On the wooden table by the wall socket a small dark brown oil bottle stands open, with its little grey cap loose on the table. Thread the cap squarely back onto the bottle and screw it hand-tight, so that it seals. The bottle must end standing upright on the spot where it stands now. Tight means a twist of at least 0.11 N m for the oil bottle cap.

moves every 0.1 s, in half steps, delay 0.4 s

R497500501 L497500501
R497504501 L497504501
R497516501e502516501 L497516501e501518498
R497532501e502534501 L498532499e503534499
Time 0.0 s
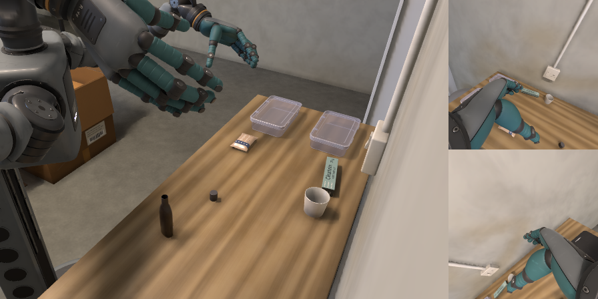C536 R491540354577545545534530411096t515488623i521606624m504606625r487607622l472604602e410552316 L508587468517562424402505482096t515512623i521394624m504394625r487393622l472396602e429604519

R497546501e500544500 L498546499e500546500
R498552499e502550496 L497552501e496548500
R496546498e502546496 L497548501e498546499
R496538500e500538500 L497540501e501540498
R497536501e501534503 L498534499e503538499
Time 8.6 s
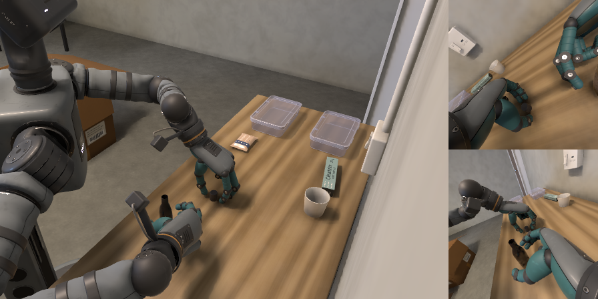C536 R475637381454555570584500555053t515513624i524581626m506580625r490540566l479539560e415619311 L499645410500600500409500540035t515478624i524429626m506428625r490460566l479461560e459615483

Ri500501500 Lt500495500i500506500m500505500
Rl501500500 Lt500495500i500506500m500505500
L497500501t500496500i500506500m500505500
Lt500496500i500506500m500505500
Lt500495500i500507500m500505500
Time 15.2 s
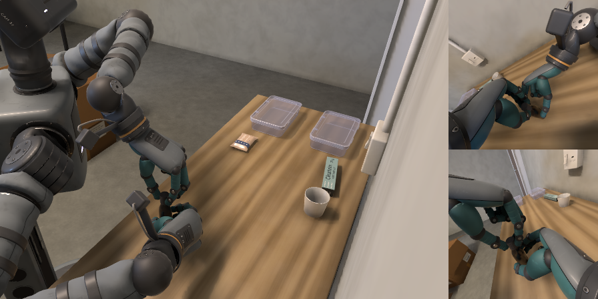C536 R475637381454555570584500555026t516525624i524566626m506566625r490540566l479539560e416619311 L475623382500600499403500524010t515468624i524443626m506443625r489457556l478458551e451565456

Rt501507498i499497499m500497498l500500499
Rt501515495i499494497m499494496r500500497l501500497
Rt502521494i498492496m499491496
Rr500500497
Rr500500497l501500497
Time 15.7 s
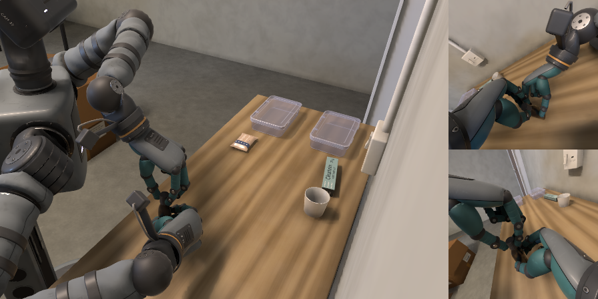C536 R475637381454555570584500555018t515528625i524560626m507561626r490540566l479539560e416619311 L475623382500600499403500524010t515468624i524443626m506443625r489457556l478458551e451565456

hold
Ri499491497r500500497
Rr500500497l500500498 L497500501500506500500t503484495i497512495m500504498
L497500501500542500500t503481494i497514495m500506498
Rr500501498l500500498 L497500503500580500500t503480494e517518560
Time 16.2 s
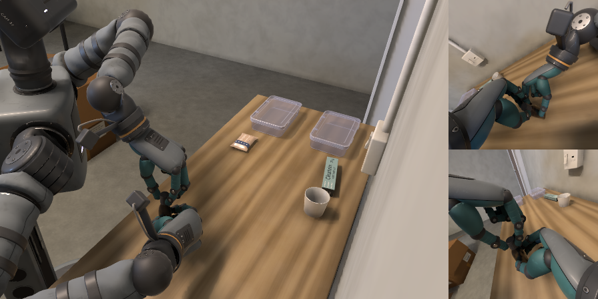C536 R475637382454555570584500555015t515530624i523560625m506561625r490540562l479539557e416619311 L475623382500600499403500524010t515468624i524443626m506443625r489457556l478458551e451565456

L498498505500592500500t503479493i497515494m500506497r500499500
L497498503501590498500t503476491i496517493m500508496e525548547
Rr499501499l500501499 L497500501500588500500t504473490i495519492m499510495
L497500501500586500500t504473489
L498500504498584499500i497519491
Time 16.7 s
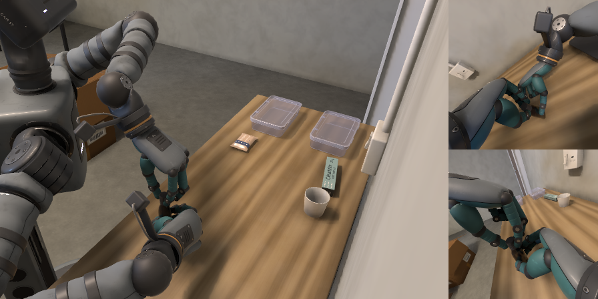C536 R475637381454555570584500555015t515530624i524559625m506561625r490540558l479539553e416619311 L475623382499600500415499553010t515468624i524443626m506443625r489457556l478458551e453567463

Rr500501499l500501499 L498500504501584498500i499521491m500508496e515546481
L498500504501586498500e509532465
L497500503501588498500t501473489e505514445
Rt500518494r500501499l500501499 L497500503500590500500t499475491i502521492m500506497e497494430
L497500503498564499500t497489496i503511496m501501499e495488443
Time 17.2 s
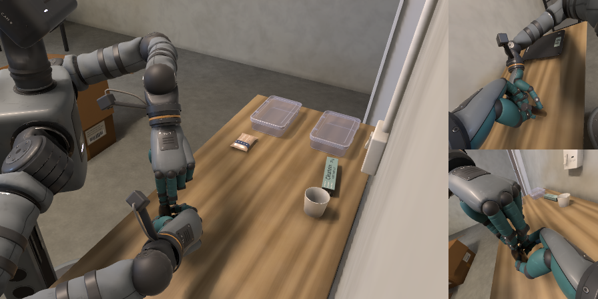C536 R475637382454555570584500555015t515530624i524560625m506561625r490541557l478540552e416619311 L474623382499600500481500598009t517467624i521442626m505445625r490457556l478458551e460584471

L497500501498528499500t497500500i501500500m500499501
L498500504501506498500t498501500i499499500m500498500
Lt499501500i499498500m500497500
Lt499502500i499498500m500497500
Lt499504499i499496499m500495500
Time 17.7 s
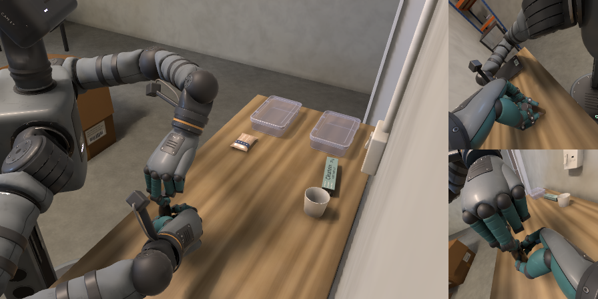C536 R475637381454555570584500555015t515530624i524560626m506560625r490542556l478542551e416619311 L474623382499600500554501584009t520468625i519441626m505446624r490457556l478458551e461586458

Lt498508500i501491499m501487501r500500503l500501501
Lt498506500i504489499m501484500r500502506l501502505
Lt498504500i503493499m501489500r501504505l500502504
Lt498501500i504499500m501497500r500502505l501501506
Lm501502500r500499503
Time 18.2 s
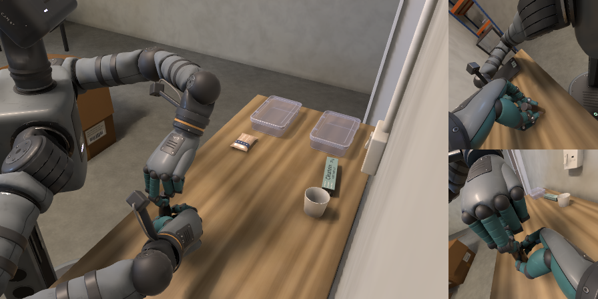C536 R475637382454555570584500555015t515530624i524560625m506561625r490543556l478542551e416619311 L474623383500600500556500583017t518471625i518437626m505441625r490457556l478458551e460586458

Lr500499503l501500504
Lr500500502l500500502
Le503514493
Lr500501501e503520493
L497500501500474500500
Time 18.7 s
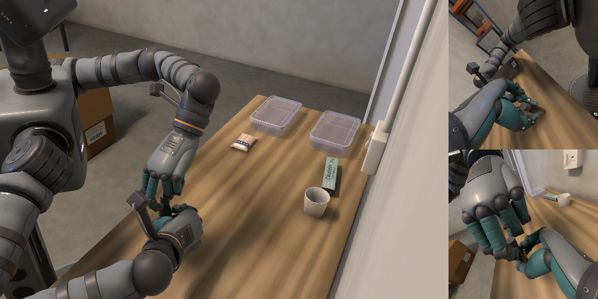C536 R475637381454555570584500555015t515530624i524560625m506561625r490543556l478542551e416619311 L474623383500600500556500583033t515477625i523429625m506429625r490459564l479461558e460586458

L497498501501432498500
L498498504501408498500
L497498503497406501500
L498498499497410501500
L496498498499412502500
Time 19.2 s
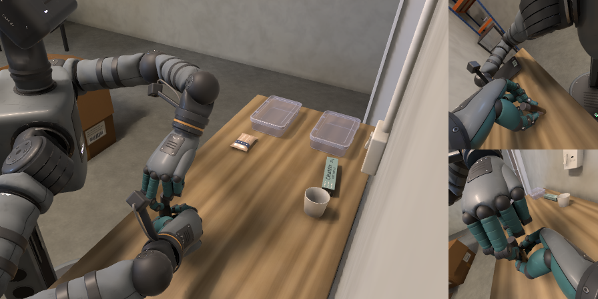C536 R475637381454555570584500555015t515530624i524560625m506561625r490543556l478542551e416619311 L474623382500600501549500587033t515477625i523429625m507429625r490460566l478461559e461588459

L496500498499414502500
L497500501498414499500
L497500501500412500500e459438450
Ri498490496 L497498501499408502500e484478442
L498498499498416499500e495498443
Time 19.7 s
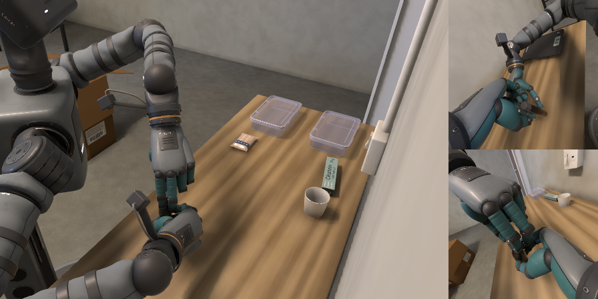C536 R475637382454555570584500555015t515530624i524560625m506561625r490543556l478542551e416619311 L474623382500600501467499594033t515477625i523429625m507429625r490460566l478461559e455571471

L498498499498450499500
L497498501
hold
L497500501500500500500
L497500501
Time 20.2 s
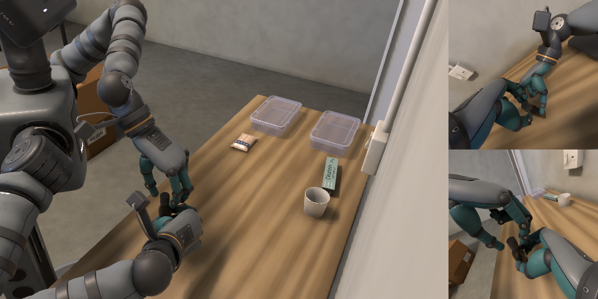C536 R475637381454555570584500555015t515530624i524559625m506561625r490543556l478542551e416618311 L475623382500600500408500540033t515477625i523429625m507429625r490460566l478461559e447559459

Lt500498500i500501500
Lt500495500i500505500m500504500
Lt500495500
Lt500495500i500505500m500504500
Lt500495500i500505500m500505500
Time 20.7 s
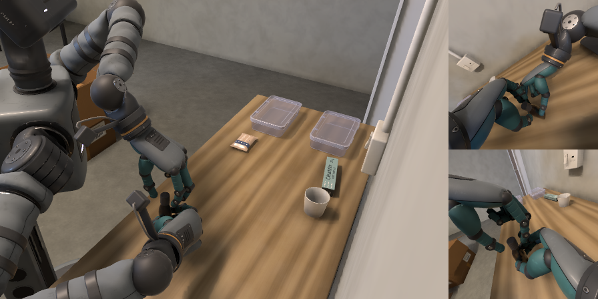C536 R475637382454555570584500555015t515530624i524559625m506561625r490543556l478542551e416618311 L475623382500600500406500533033t515477625i523429625m507429625r490460566l478461559e446558457

Lt500496500i500505500
Lt500496500i500506500m500505500
Lt500495500i500506500m500505500
Lt499500500i500501500m500505500
L497500501500528500500m500505500
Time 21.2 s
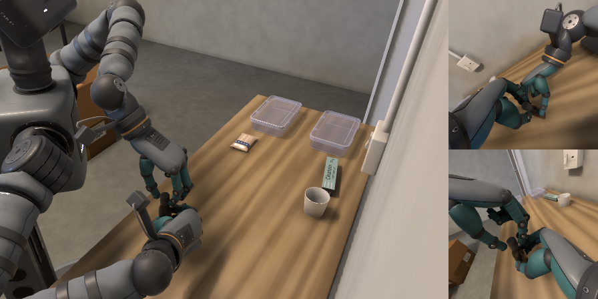C536 R475637381454555570584500555015t515530624i524559625m506561625r490543556l478542551e416619311 L475623382500600500406500533021t515471625i523435626m507434625r490460566l478461559e446558457

L496500500500570500500t500500499m500505500
L497500501500588500500m500505500
L497500501500588500500t501490498i499506499m500502499
L496500500500586500500t502480494i498511496m499505497r500500497l501500498
L496500500500586500500t503471489i498516494m499508495
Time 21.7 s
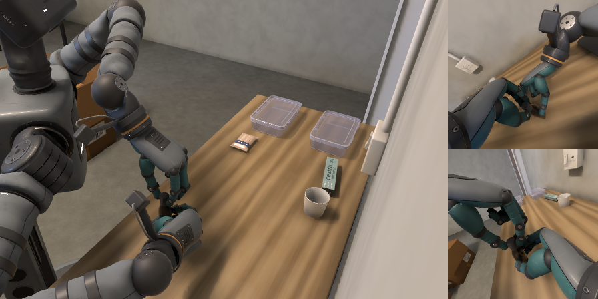C536 R475637381454555570584500555015t514530624i524559625m506561625r490543556l478542551e416619311 L475623382500600500409500541014t515469625i524439626m507442625r490460566l478461559e447559459

L497500501500586500500i497518493m499509495r500500497l501500497
L497500501499586497500t503478491i497517493m500506496r500500497e522564477
L497500503499588497500t505477490i496520492m500503498l500500498e512536459
L495500502500592500500t506477490i497521491m500501499r500500497l500500498e502506444
L495500502500592500500t505480492i497519493m500502500e493484424
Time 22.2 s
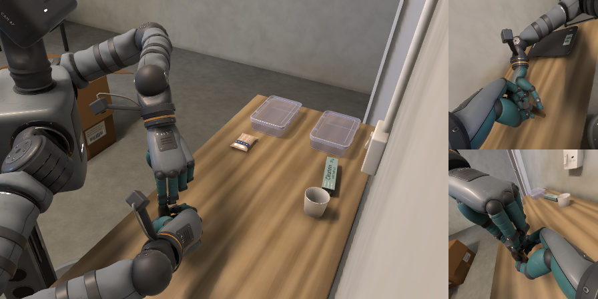C536 R475637382454555570584500555015t514529624i524558625m506560625r490543556l478542551e416619311 L474623382499600501468499595007t514465624i524438626m506447624r490460564l479461558e458578471

L495498502499562497500t503492498i498508498m500501500r500500499l501500500
L497498503499524497500t501501500i499499500m500500499r500500502l500500501
Lt501502500i499498500m500499499r500500502
L498498504500500500500t500501500i499498500m500498500l500500501
L497498501t500502500i499498500m500497501
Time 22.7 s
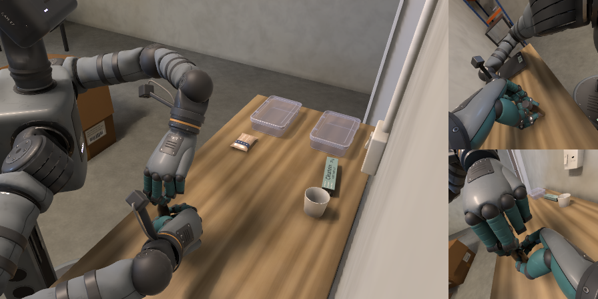C536 R475637382454555570584500555015t514529624i524558625m506560625r490543556l478542551e416619311 L474623382499600501549500587002t512462623i526438626m506450622r490460560l479461554e460585459

Lt500504500i499496500m500494501
Lt501511500i499492499m500482502r500500502l500500502
Lt502510501i500494499m501478503
Rt503520494i498492498m500493498 Li500498499m501478503r500500502
Lm500491502r500500502l500500502
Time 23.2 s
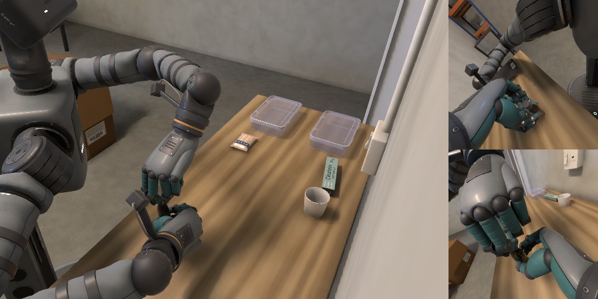C536 R475637382454555570584500555015t514529624i524558625m506560625r490543556l478542551e416619311 L474623382500600500558500581008t512465623i524434626m506449622r490460562l479461556e460585456

Lm500501501
Lt501501500i500501500m500505500r500500502
hold
Lm500502500e502512495
Le505520494
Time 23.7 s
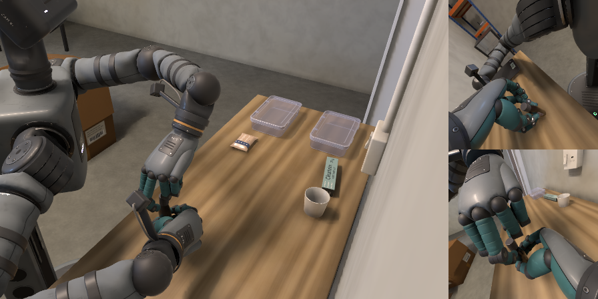C536 R475637381454555570584500555015t514530624i523560626m506561626r490543556l478542551e416619311 L474623382500600500558500581034t514476624i523429625m506424625r490460565l478461558e460585456

L497500501500472500500
L497500501500434500500
L498500504500414500500
L499498502500410500500
L498498499498412499500e469422530
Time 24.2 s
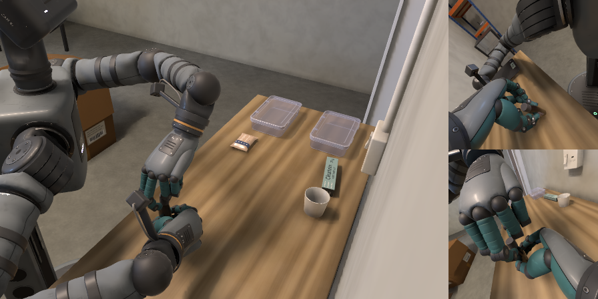C536 R475637381454555570584500555015t514530624i523560626m506561626r490543556l478542551e416619311 L474623382500600500558500581032t515477624i523430625m506429625r490460566l478461559e460587456

L498498499498414499500
L497498501499416502500
L497500501499416502500e437408460
L499500502500416500500e443428447
L499500502498414499500e467464448
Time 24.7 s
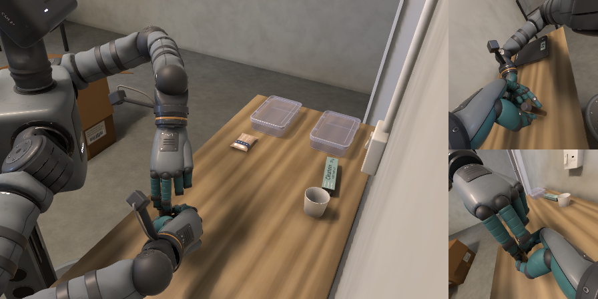C536 R475637382454555570584500555015t515530624i523560626m506561626r490543556l478542551e416619311 L474623382500600501488499599032t515477624i523430625m506429625r490460566l478461559e457575470

L499500502498422499500e489492456
L499498502498454499500
L497498501
hold
Lt500497500i500504500m500504500
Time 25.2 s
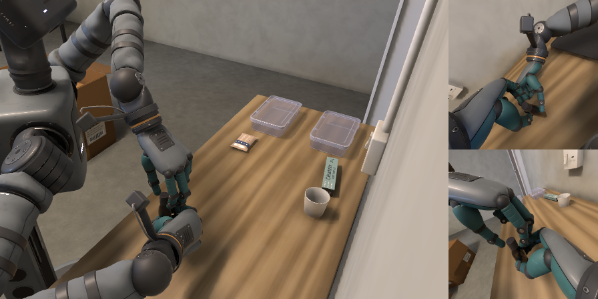C536 R475637381454555570584500555015t515530624i523560626m506561626r490543556l478542551e416619311 L475623382500600501420500561032t515477624i523430625m506429625r490460566l478461559e443555461

Lt500496500i500505500m500505500
Lt500496500i500505500m500505500
Lt500496500i500505500m500505500
Lt500496500i500505500m500505500
Lt500496500i500505500m500505500
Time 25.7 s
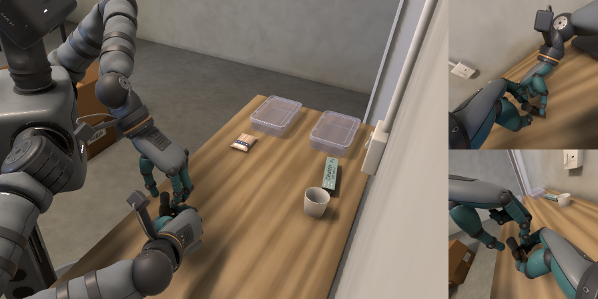C536 R475637382454555570584500555015t515530624i523560626m506561626r490543556l478542551e416619311 L475623382500600500410500543031t515476624i523430625m506430625r490460566l478461559e442554458

Lt500496500i500505500m500505500
Lt500496500i500505500m500505500
L497498501500512500500t500501500i500501500m500505500e517514512
L497500501500546500500t500498499i500502499m500501499
L497502501499576502500t501486496i499507497m500505497r500499499l501500499
